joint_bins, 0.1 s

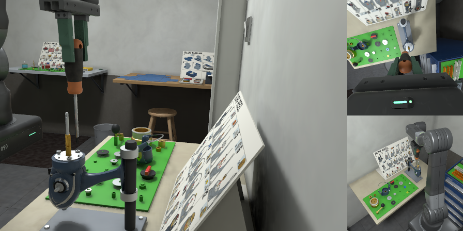R joints 23 26 77 0 75 -16, 488 -254 340, 4 -1 -100, -14 -99 1, 31. Torso joints 471. Base. Camera 747 -768 373, -13 96 -25, 99 15 5

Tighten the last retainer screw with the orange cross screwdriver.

129 127 130 130 129 84 1 128 128 128 128
